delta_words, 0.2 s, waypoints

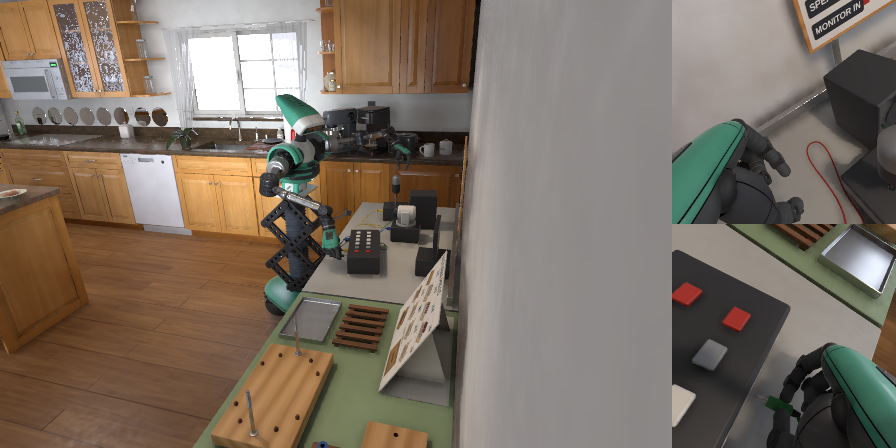R -11 862 1688, 28 94 17, -9 21 -97, 1, tips 18 35 106, 20 55 108, 7 45 62, -10 43 56, -22 42 51. L 363 632 2349, -8 98 -20, -93 0 37, 13, tips 15 -27 124, 15 -66 126, 6 -43 74, -10 -40 66, -21 -39 60. Base. Camera 899, -1 38 92, 100 3 0

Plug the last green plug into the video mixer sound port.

R right 6 near 1 tipaway 0 close 1t501507498i501493496m500500500r500500500l500499500 L right 0 close 1t500499500i500500500m500500499r500500500l500500500 B500500500
